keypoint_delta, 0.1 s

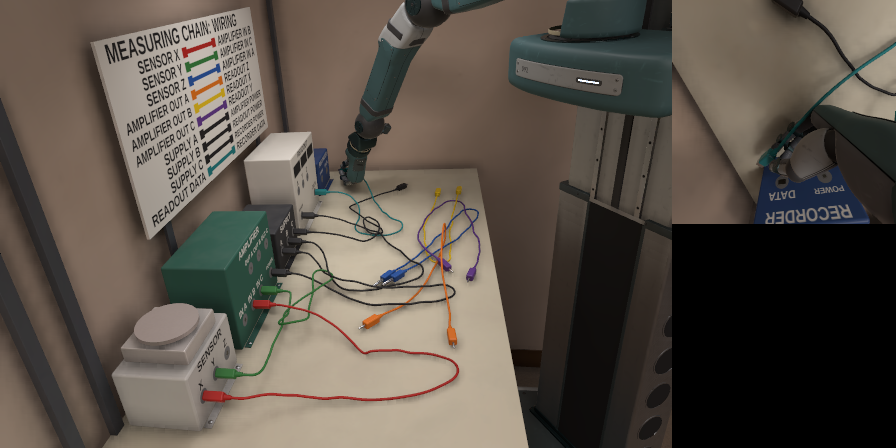R -22 523 1425, -43 30 85, -1 94 -34, 5, tips 14 36 124, 24 58 126, 6 52 123. Base. Camera 567, -4 44 90, 100 9 0

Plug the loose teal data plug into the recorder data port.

R499498498507505500505496503t502504499i499495498m500502501 B500500500
